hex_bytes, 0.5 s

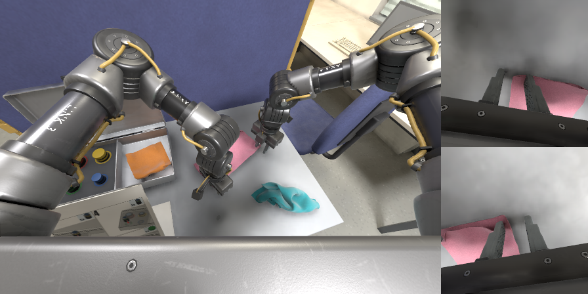R 171 578 385, 0 100 1, 67 1 -75, 33. L -16 580 214, -1 100 1, -67 -1 74, 33. Base. Head 0 56. Camera 597, 0 83 56, 100 0 0

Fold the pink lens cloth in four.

804838800800800800B408097C97FF800800800B32800800800800800
